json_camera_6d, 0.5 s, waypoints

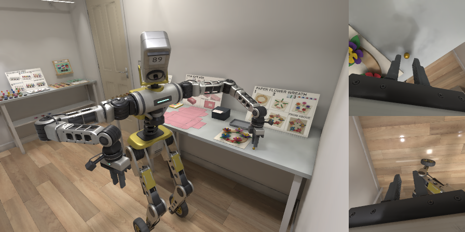R -214 259 720, 4 91 40, -86 -17 48, 28. L 488 168 1130, 5 91 41, -7 41 -91, 27. Base. Camera 672, -4 -91 -40
{"right": {"position": [-0.214, 0.259, 0.720], "rotation": [-0.506, 0.366, -0.781, -0.862, -0.173, 0.477], "gripper": 0.028}, "left": {"position": [0.488, 0.168, 1.130], "rotation": [0.997, -0.015, -0.080, -0.067, 0.409, -0.910], "gripper": 0.027}, "base": [0.000, 0.000, 0.000]}

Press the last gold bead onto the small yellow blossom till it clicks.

{"right": {"position": [-0.215, 0.259, 0.720], "rotation": [-0.506, 0.366, -0.781, -0.862, -0.173, 0.477], "gripper": 0.028}, "left": {"position": [0.489, 0.188, 1.139], "rotation": [0.997, -0.015, -0.080, -0.067, 0.410, -0.910], "gripper": 0.027}, "base": [0.000, 0.000, 0.000]}
